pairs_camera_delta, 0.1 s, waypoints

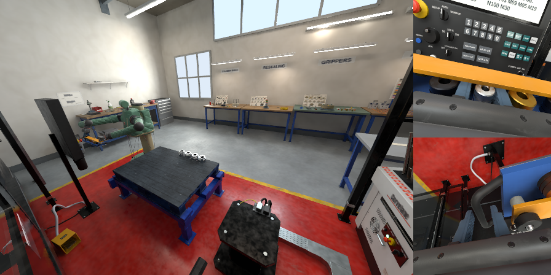R -1635 3 1844, -22 97 -6, 85 16 -50, 32. L -1422 38 1716, -53 27 -81, -85 -15 50, 31. Base. Camera 1537, -5 -92 -39

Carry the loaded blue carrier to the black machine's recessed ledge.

R: position x=+0 y=-3 z=+1 rotation rx=+0.2 ry=+0.2 rz=+0.0 | L: position x=+0 y=-6 z=-2 rotation rx=+0.2 ry=-0.1 rz=+0.7 grip=-1 | base forward=+0 left=+0 turn_left=+0.0
